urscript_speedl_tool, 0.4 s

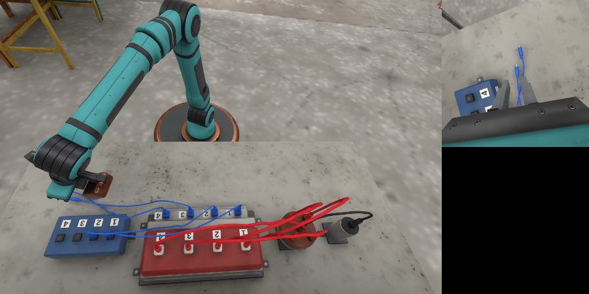R -413 620 265, -42 91 4, 6 -2 100, 24. Base. Camera 720, 6 81 59, 100 -8 0

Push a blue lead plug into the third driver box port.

speedl(in_tool([0.000, 0.001, 0.010, 0.01, 0.00, -0.01]), a=5)
rq_move(199)
set_base([0.000, 0.000, 0.000])
